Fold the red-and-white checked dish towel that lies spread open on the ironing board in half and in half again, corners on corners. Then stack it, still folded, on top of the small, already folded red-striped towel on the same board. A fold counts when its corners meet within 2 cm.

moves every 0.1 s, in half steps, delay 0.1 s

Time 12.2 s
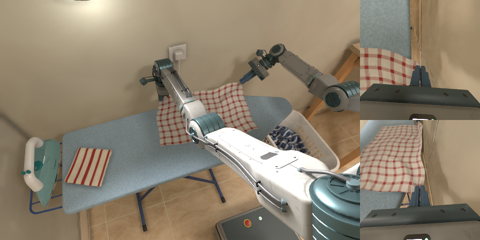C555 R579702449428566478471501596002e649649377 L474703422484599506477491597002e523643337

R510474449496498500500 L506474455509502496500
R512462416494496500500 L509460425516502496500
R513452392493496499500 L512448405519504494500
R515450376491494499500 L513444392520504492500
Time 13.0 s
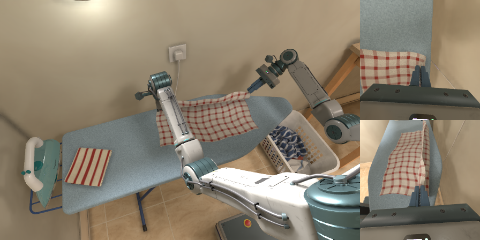C555 R582693422429565472468507595002e652670355 L477693398489597522479476595002e518665309

R514530374492496501500 L510530395512504493500
R512532394 L507534411511502496500
R510528416496498500500 L507528431507502497500
R508516449 L505516459
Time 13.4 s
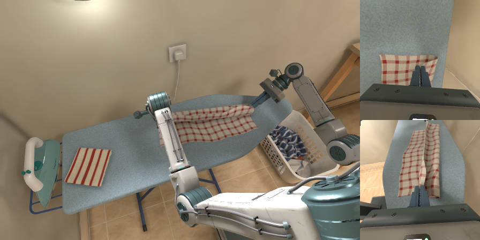C555 R584697403430564468467510594002e653679338 L478698382492595529480470593002e513671287

R505508474
L504502494
hold
hold
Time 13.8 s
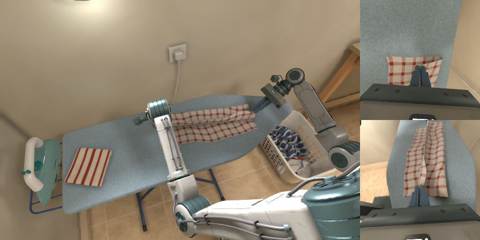C555 R585699399430564467466511594002e653681332 L479700379493595530480470593002e512672281

hold
L503496497502500499500
hold
R504498499 L502496499
